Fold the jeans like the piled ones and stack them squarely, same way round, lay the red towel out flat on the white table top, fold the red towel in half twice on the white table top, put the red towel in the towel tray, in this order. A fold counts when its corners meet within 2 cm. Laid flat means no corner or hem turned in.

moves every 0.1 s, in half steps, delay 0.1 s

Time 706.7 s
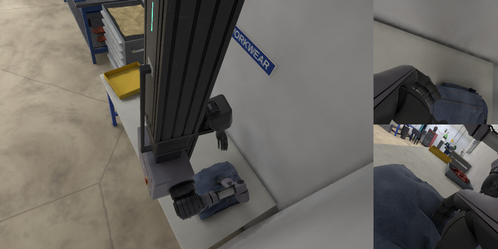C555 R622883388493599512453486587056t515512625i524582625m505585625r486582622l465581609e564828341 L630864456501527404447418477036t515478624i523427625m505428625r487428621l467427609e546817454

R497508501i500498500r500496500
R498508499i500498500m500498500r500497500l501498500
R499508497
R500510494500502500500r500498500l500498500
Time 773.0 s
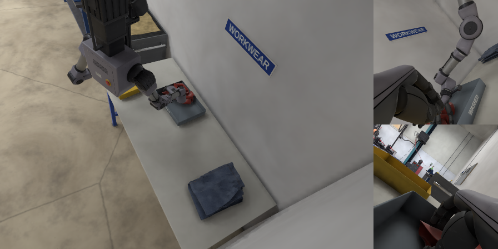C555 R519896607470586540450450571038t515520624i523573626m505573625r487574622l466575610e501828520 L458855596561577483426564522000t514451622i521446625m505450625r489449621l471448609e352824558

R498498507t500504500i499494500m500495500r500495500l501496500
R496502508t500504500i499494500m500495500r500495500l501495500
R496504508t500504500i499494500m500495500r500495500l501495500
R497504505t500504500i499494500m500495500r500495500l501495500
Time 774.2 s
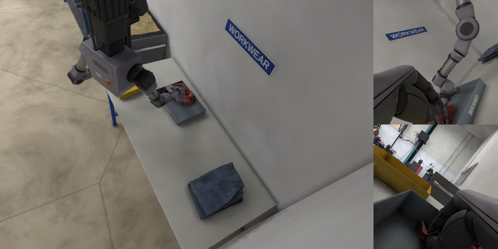C555 R517897611470586540450450571002t515536625i521550625m505554625r489555622l470555610e502826523 L458855596561577483426564522000t514451622i521446625m505450625r489449621l471448609e352824558

Rt500507500m500495500r500495500
Rt500508499i500496499m500495500r500495500
Rt500506498i500497499m500499499
Rt502520493i499489496m500494497
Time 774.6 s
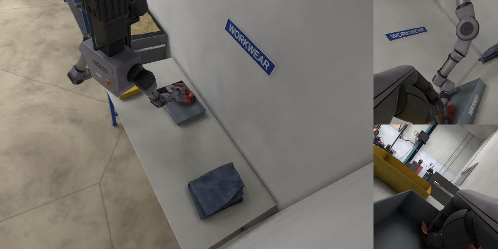C555 R517897611470586540450450571000t514537626i521551626m505550627r489549622l472549610e502826523 L458855596561577483426564522000t514451622i521446625m505450625r489449621l471448609e352824558

Rt504533485i499482492m500490494
Rt506542478i498478489m500488493
hold
R502492499
R503480495
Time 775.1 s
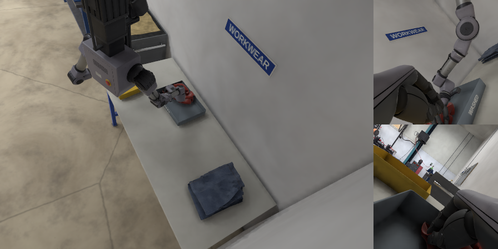C555 R517897611470586540450450571000t514540625i521550625m505550626r489547622l472549610e502826523 L458855596561577483426564522000t514451622i521446625m505450625r489449621l471448609e352824558

R505470493
R507468492
R508464494
R508464494
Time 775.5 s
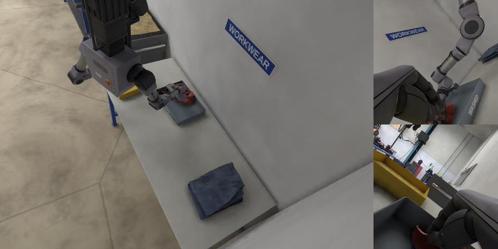C555 R518891609470587540450450571000t514540625i521550625m505550626r489547622l472549610e499828520 L458855596561577483426564522000t514451622i521446625m505450625r489449621l471448609e352824558

R509458492t507539479
R510450490
R511446488
R511448488
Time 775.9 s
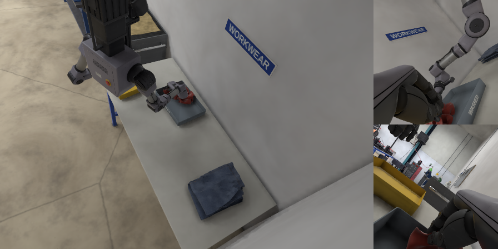C555 R520880607470587540450450571000t514540625i521550625m505550626r489547622l472549610e497830515 L458855596561577483426564522000t514451622i521446625m505450625r489449621l471448609e352824558

R512446490
R512444490
R511444488
R511444488
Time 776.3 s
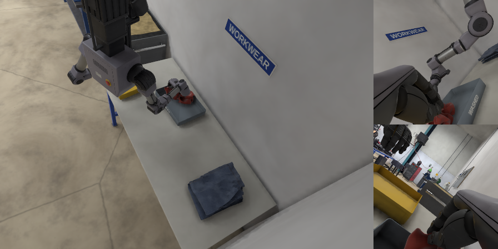C555 R523870605471587540450450571000t514540625i521550625m505550626r489547622l472549610e497831512 L458855596561577483426564522000t514451622i521446625m505450625r489449621l471448609e352824558

R509458492
R503480497
R500494500
hold
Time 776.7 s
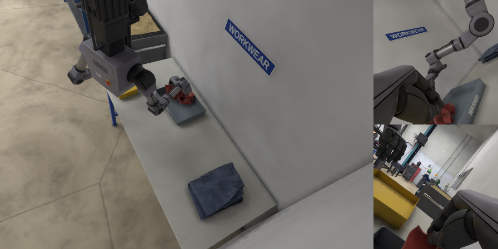C555 R524863604470587540450450571000t514540625i521550625m505550626r489547622l472549610e498831510 L458855596561577483426564522000t514451622i521446625m505450625r489449621l471448609e352824558

hold
hold
hold
R501500502
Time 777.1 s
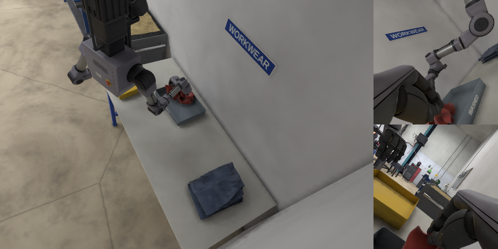C555 R524863604470586540450450571000t514540625i521550625m505550626r489547622l472549610e498831510 L458855596561577483426564522000t514451622i521446625m505450625r489449621l471448609e352824558

hold
hold
hold
hold
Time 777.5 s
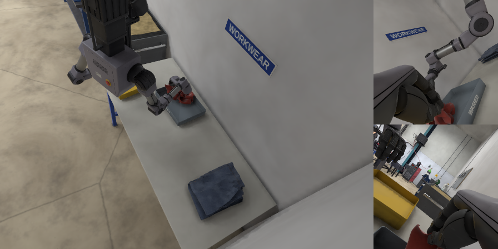C555 R524863604470586540450450571000t514540625i521550625m505550626r489547622l472549610e498831510 L458855596561577483426564522000t514451622i521446625m505450625r489449621l471448609e352824558

hold
hold
hold
R506484498496506508500
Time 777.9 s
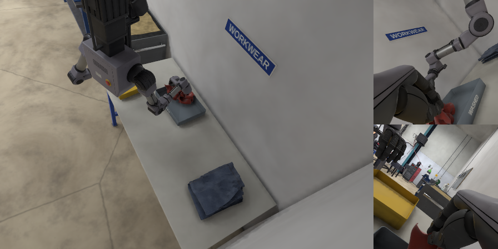C555 R524863604470586540450450571000t514540625i521550625m505550626r489547622l472549610e498831510 L458855596561577483426564522000t514451622i521446625m505450625r489449621l471448609e352824558

R510468497493514516500
R513462497492518519500
R512464496492518519500
R512464496491518520500
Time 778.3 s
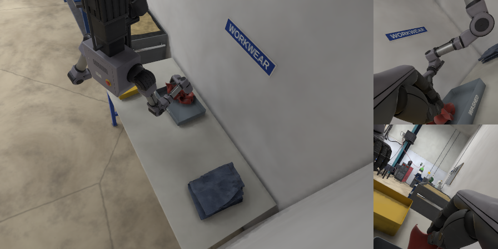C555 R526857603465585540463448577000t514540625i521550625m505550626r489547622l472549610e500831508 L458855596561577483426564522000t514451622i521446625m505450625r489449621l471448609e352824558

R512464496491518520500
R512464496491520520500
R510464497489518519500
R510464497491518518500
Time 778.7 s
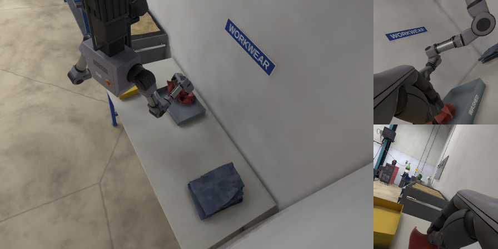C555 R528849602458582539481450585000t514541625i521550625m505550626r489547622l472549610e501831505 L458855596561577483426564522000t514451622i521446625m505450625r489449621l471448609e352824558

R513462497492518519500
R512464496492518519500
R511466494491518520500
R509464495491518520500
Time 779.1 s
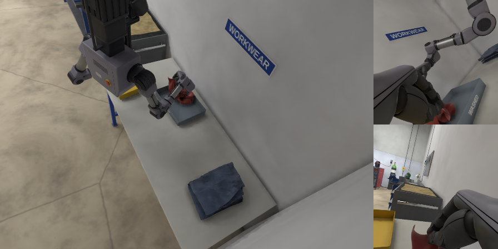C555 R531841601452578540499454589000t514541625i521550625m505550626r489547622l472549610e502831502 L458855596561577483426564522000t514451622i521446625m505450625r489449621l471448609e352824558

R512464496491518520500
R510460497491520518500
R506458498491520518500
R504454499491518520500
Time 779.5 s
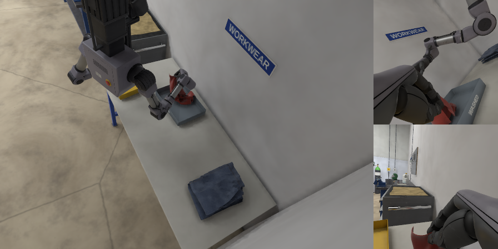C555 R533832601446573542520462591000t514541625i521550625m505549626r489547622l472549610e503831501 L458855596561577483426564522000t514451622i521446625m505450625r489449621l471448609e352824558

R506454498491518520500
R506452498491518518500
R505454496491518518500
R504454499491518520500
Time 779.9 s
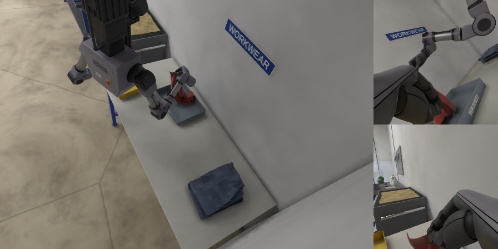C555 R534823600443569544534471589000t514542625i521550626m505549626r489547622l472549610e504831501 L458855596561577483426564522000t514451622i521446625m505450625r489449621l471448609e352824558

R506454498491518520500
R506452498491518520500
R506454498491518518500
R504454499489518519500
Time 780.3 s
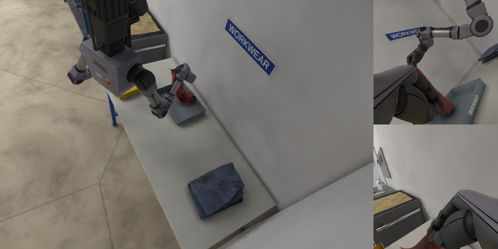C555 R535813600439563548549483585000t514542625i521550626m505549626r489547622l472549610e505830503 L458855596561577483426564522000t514451622i521446625m505450625r489449621l471448609e352824558

R504452499491518520500
R504454499491518520500
R506456498491518518500
R502472499
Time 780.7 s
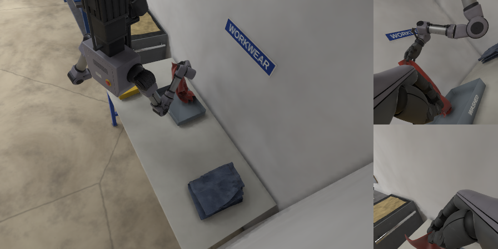C555 R536803599437558552562496579000t514542625i521550626m505549626r489547622l472549610e507829507 L458855596561577483426564522000t514451622i521446625m505450625r489449621l471448609e352824558

R500490500498504504500
hold
hold
hold
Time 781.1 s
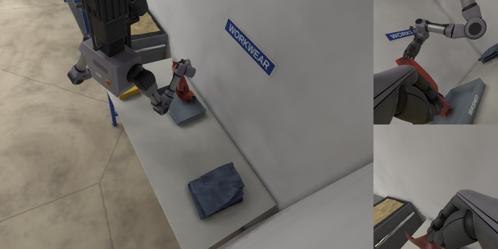C555 R536801599437557553564500577000t514542625i521550626m505549626r489547622l472549610e508829510 L458855596561577483426564522000t514451622i521446625m505450625r489449621l471448609e352824558

R500496500 L500496500
R500486500e502486499 L500486500e500486500
R500474500e500472497 L500476500e502474499
R500464500e500462497 L500464500e502462499
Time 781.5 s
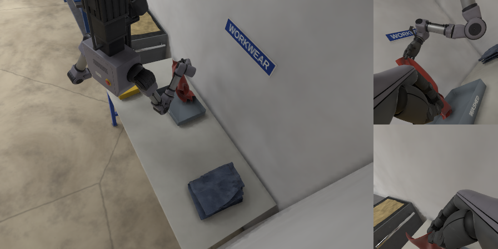C555 R536798599437557553564500577000t514542625i521550626m505549626r489547622l472549610e508828510 L458853596561577483426564522000t514451622i521446625m505450625r489449621l471448609e352823558

R500458500e503458500 L500456500e498458501
R500448500e505454503 L500448500e497456503
R500446500e505454503 L500446500e497454503
R500452500e503456500 L500452500e498456501
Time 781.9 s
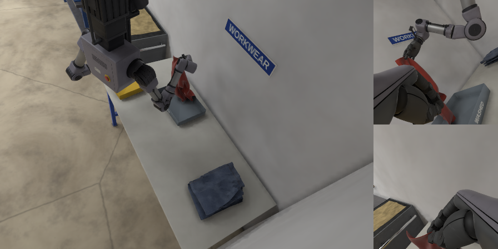C555 R536789599437557553564500577000t514542625i521550626m505549626r489547622l472549610e508819510 L458843596561577483426564522000t514451622i521446625m505450625r489449621l471448609e352815558

R500458500e502458499 L500458500e500458500
R500458500e500458500 L500458500e500458500
R500458500e500456500 L500458500e502458499
R500458500e500458500 L500460500e500458500
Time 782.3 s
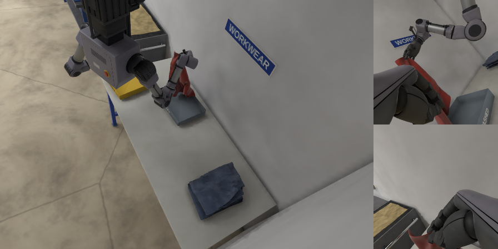C555 R536780599437557553564500577000t514542625i521550626m505549626r489547622l472549610e509810510 L458834596561577483426564522000t514451622i521446625m505450625r489449621l471448609e352806559

R500460500e500458500 L500460500e502460499
R500458500e500458500 L500458500e500458500
R500456500e500456500 L500456500e500456500
R500458500e500456500 L500458500e500458500
